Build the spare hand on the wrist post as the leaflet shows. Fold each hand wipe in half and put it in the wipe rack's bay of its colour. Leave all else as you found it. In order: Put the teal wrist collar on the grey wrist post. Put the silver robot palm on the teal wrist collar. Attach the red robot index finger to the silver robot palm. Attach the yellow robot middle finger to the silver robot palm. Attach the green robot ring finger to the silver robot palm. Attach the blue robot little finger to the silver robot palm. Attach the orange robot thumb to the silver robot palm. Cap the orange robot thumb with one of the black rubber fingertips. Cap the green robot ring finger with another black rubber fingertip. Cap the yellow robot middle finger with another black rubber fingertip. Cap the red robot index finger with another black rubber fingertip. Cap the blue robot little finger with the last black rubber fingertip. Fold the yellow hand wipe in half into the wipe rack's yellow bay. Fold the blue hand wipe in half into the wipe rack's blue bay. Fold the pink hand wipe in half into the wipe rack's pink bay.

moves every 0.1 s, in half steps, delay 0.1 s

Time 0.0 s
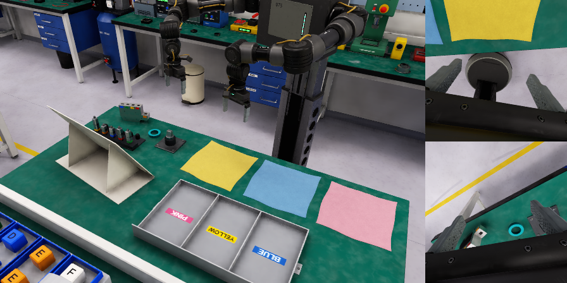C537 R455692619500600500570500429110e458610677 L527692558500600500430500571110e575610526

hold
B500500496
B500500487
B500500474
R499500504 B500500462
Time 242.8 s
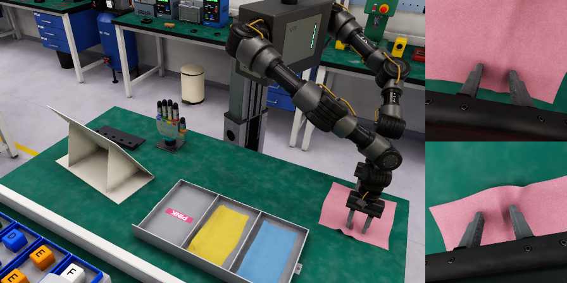C537 R628733436487597477412500548043e589632468 L649733476488597477412500547043e674633541

R500506498500500500493 L502506500500500500493
hold
R500506498500500500490 L502506498500500500492
R500506498500500500490
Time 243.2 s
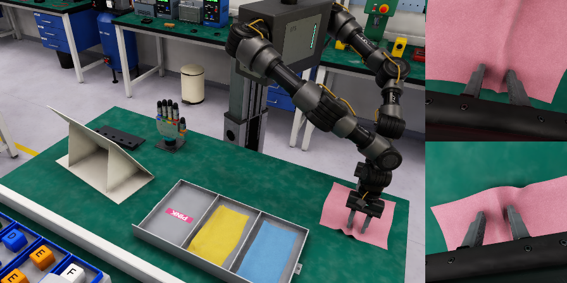C537 R628733436487597477412500548030e589632468 L649733476488597477412500547030e674633541

R500506498500500500494 L502506500500500500491
hold
L502508500
hold
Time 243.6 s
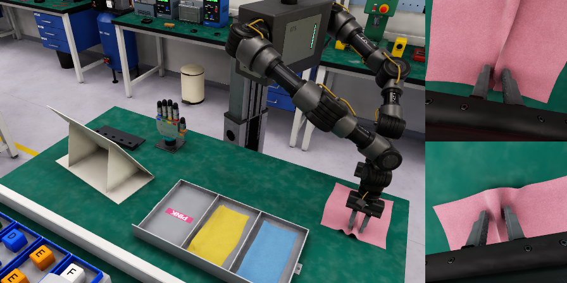C537 R628733436487597477412500548027e589632468 L649733476488596477412500547021e674633541

L502506500
hold
R500506498500500500490 L502508500502500498493
R500506498500500500490
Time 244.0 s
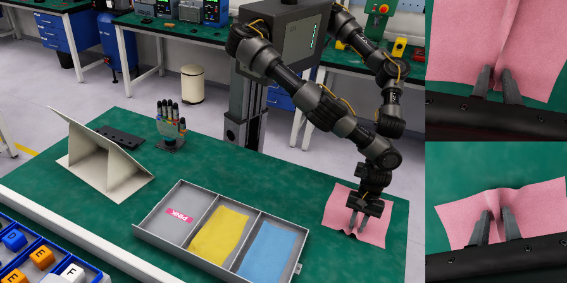C537 R628733436487597477412500548015e589632468 L649733476488596477412500547021e674633541

L502506500500500500492
hold
R502506498500500500495 L504506499500500500495
hold
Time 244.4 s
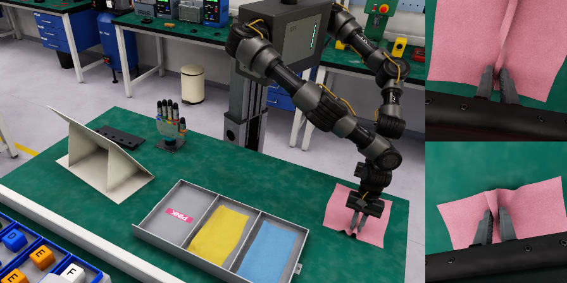C537 R628733436487597477412500548007e589632468 L649733476488596477412500547010e674633541

R500506498500500500495 L502508500500500500495
L502508500500500500495
hold
L504506499
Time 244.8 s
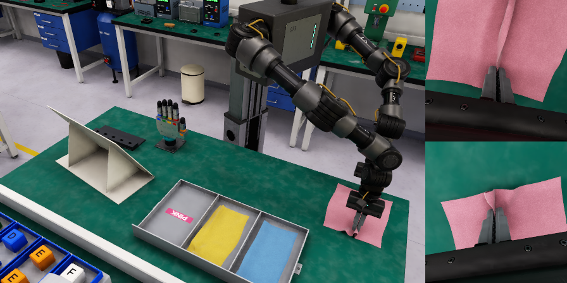C537 R628733436488597477412500548002e590632468 L649733476487596476412500548003e674633541

hold
hold
R498502500 L504502501
R498498500 L504498501
R500488498 L504490499
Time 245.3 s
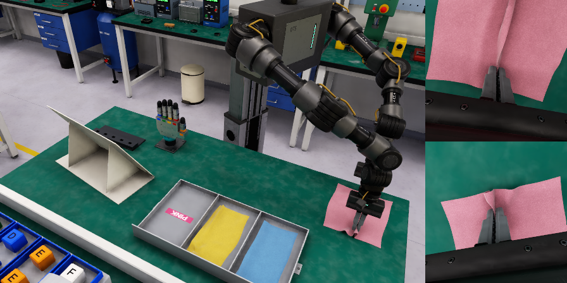C537 R628733436488597477412500548002e589632468 L649733476487596477412500547003e675633541

R500478498 L502480500
R498472500 L502472502
R498470502 L500468502
R500468500 L500468500
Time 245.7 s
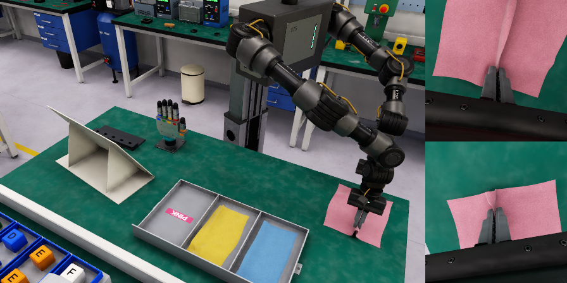C537 R628728436488597477412500548002e588628464 L649728476488596476412500547003e677629542

R500470498 L500470500
R498470498500500500500 L500470500
R500470500 L500470500
R500470500 L500468502
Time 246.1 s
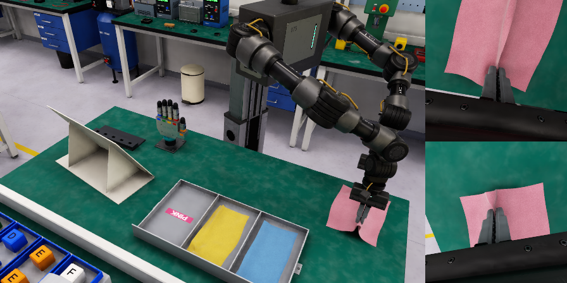C537 R628722436488597477412500548002e586624461 L649721475488596477412500547003e679625542

R500468500 L500468500
R498468500 L500470502
R498470500 L502470500
R500468500 L502470500e507472497
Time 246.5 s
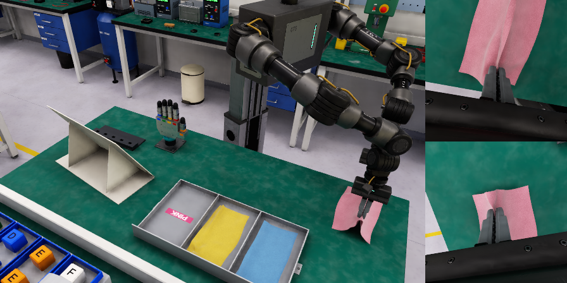C537 R628715436488597477412500547002e585619459 L649715475488596476412500547003e682621542

R500468500 L500470502e507472497
R500468500500498500500 L499468504
R500470500 L499468504502498500500
R502470498 L500468500
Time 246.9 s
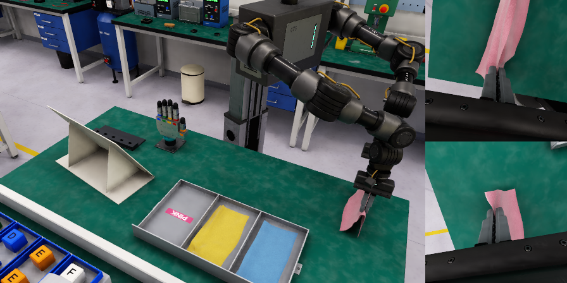C537 R628708436488597477412500547002e583615457 L649708476488596477412500547003e683616542

R502470498500498500500e505470497 L502472502500498498500
R504470499e505466497 L499474504500496498500
R506472501500496500500e506470499 L499472504500494500500
R510474502500490502500 L499472508500492500500
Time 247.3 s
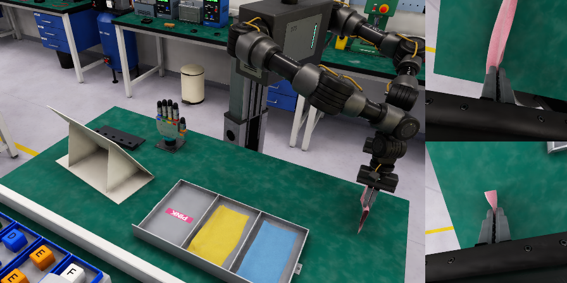C537 R629702436488597477411500545002e584609456 L649702476489597476410500544003e684612542

R518470501500484500500 L500470512500486500500
R524476504500482500500 L497476518502482500500
R528476505500478500500 L497476518502478500500
R530480505498476500500 L495480517500478500500
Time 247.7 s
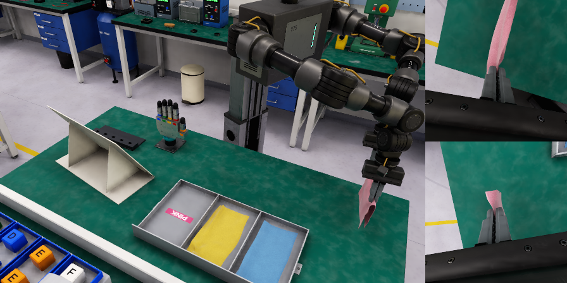C537 R634697437491597476406500533002e586604457 L649697479492597476406500533003e687610544

R529482507498476500500 L495482517500476500500
R531486510500476500500 L495486517500476500500
R531490508500476500500 L493490515500476500500
R533492508500474500500 L493494515500474500500
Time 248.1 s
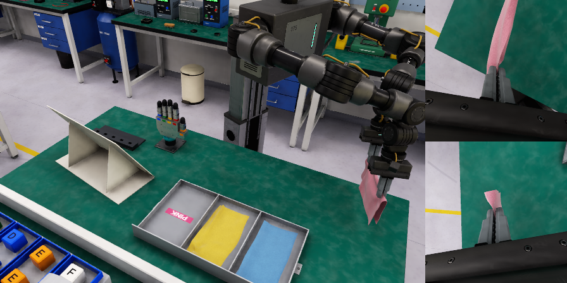C537 R640694439496597474401500516002e589602459 L648694482496596474401500516003e688609545

R535494510500474500500 L493496515502474500500
R536494513500472500500 L493496515502472500500
R536496513500472500500 L493496515500472500500
R534496512500472500500 L492496513500474500500
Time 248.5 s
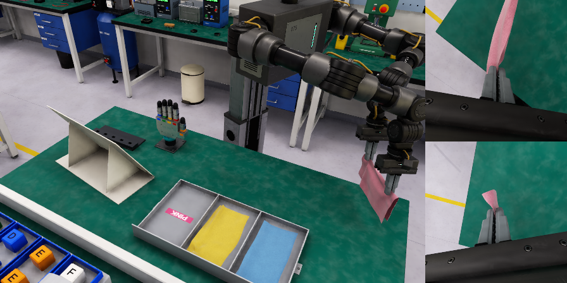C537 R648693441500597474400499496002e593601463 L646693485501597474400500496003e687610544

R530498512500476498500 L494498511500476500500
R524498511498480498500 L497498508500480500500
R517500507498486500500 L497500504500486500500
R508500503 L498500502e493492493
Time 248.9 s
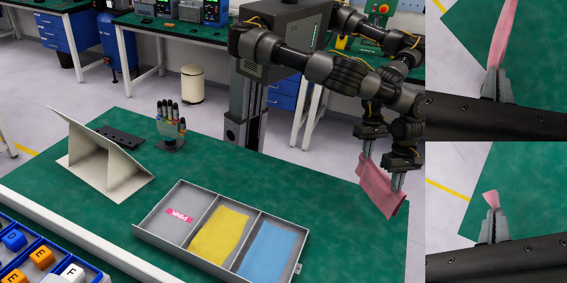C537 R653692443505596474402500482002e595601465 L645692487505596474402500481003e686610543

R504500501500498500500
hold
hold
hold
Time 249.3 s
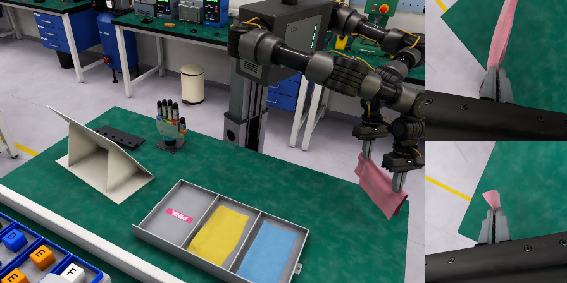C537 R654692443505596474402500481002e595601465 L645692487505596474402500481003e686609543

hold
hold
hold
hold
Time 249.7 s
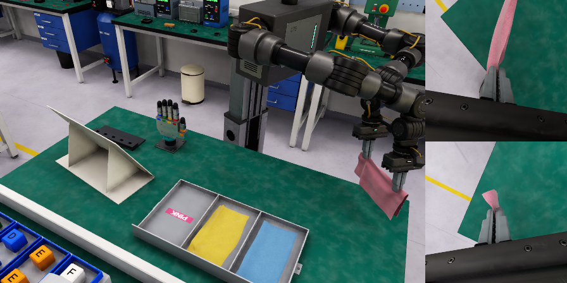C537 R654692443505596474402500481002e595601465 L645692487505596474402500481003e686609543

hold
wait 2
B496500502
B488500506
L497498504 B477500510
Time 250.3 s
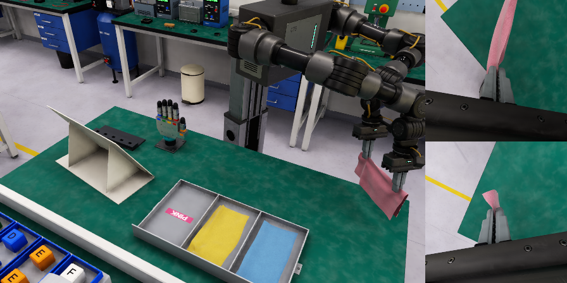C537 R654693444505597474402500480002e594601467 L645693488505597474402500481003e684609545

B467500515
B457499519
R495494507 B449499523
L499496506 B443499525
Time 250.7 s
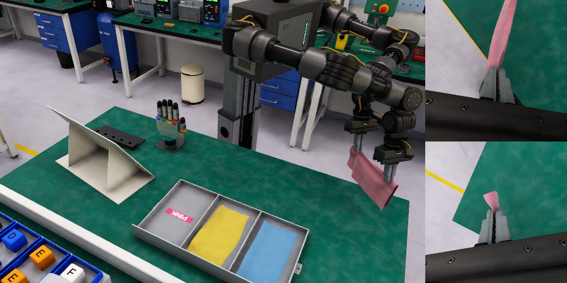C537 R650693461506597475403500476002e589601482 L639693504506597475403500476003e675609565

R500498502 B438498527
R500500500 L500500500 B434498529
B433498528
B432498529
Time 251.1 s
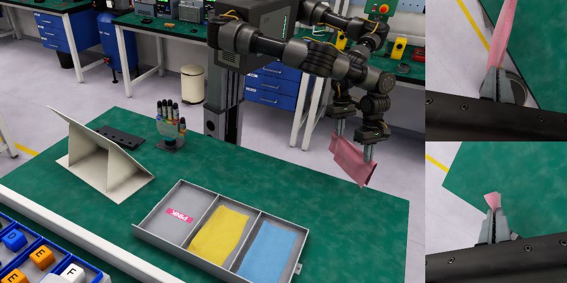C537 R642693488508597475405500468002e579601505 L628693530508596475405500468003e657609595

B433498529
B437498526
B443499524
B449499521
